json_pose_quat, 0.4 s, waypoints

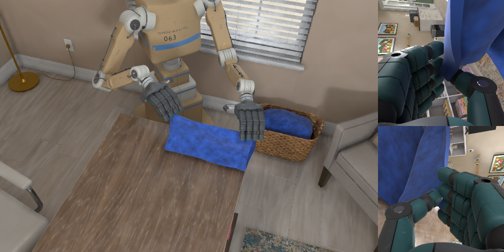R 632 -279 953, 94 21 -28, 31 -10 95, 0, tips 0 -11 178, 43 5 183, 14 5 183, -14 5 183, -43 5 183. L 905 -18 929, 87 -41 -25, -26 5 -97, 0, tips 0 13 180, 43 -5 183, 14 -5 183, -14 -5 183, -43 -5 183. Camera 1728 -751 2145, -61 31 -73, 45 89 0
{"right": {"position": [0.632, -0.279, 0.953], "rotation": [0.337, 0.550, 0.582, 0.496], "gripper": 0.000, "thumb": [0.000, -0.011, 0.178], "index": [0.043, 0.005, 0.183], "middle": [0.014, 0.005, 0.183], "ring": [-0.014, 0.005, 0.183], "little": [-0.043, 0.005, 0.183]}, "left": {"position": [0.905, -0.018, 0.929], "rotation": [0.309, -0.446, 0.654, -0.527], "gripper": 0.000, "thumb": [0.000, 0.013, 0.180], "index": [0.043, -0.005, 0.183], "middle": [0.014, -0.005, 0.183], "ring": [-0.014, -0.005, 0.183], "little": [-0.043, -0.005, 0.183]}}

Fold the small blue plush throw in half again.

{"right": {"position": [0.605, -0.252, 0.930], "rotation": [0.331, 0.540, 0.598, 0.491], "thumb": [0.000, 0.010, 0.168], "index": [0.043, -0.005, 0.179], "middle": [0.014, -0.005, 0.179], "ring": [-0.014, -0.005, 0.179], "little": [-0.043, -0.005, 0.179]}, "left": {"position": [0.882, 0.008, 0.907], "rotation": [0.284, -0.429, 0.678, -0.525], "thumb": [0.000, -0.011, 0.167], "index": [0.043, 0.005, 0.178], "middle": [0.014, 0.005, 0.178], "ring": [-0.014, 0.005, 0.178], "little": [-0.043, 0.005, 0.178]}}
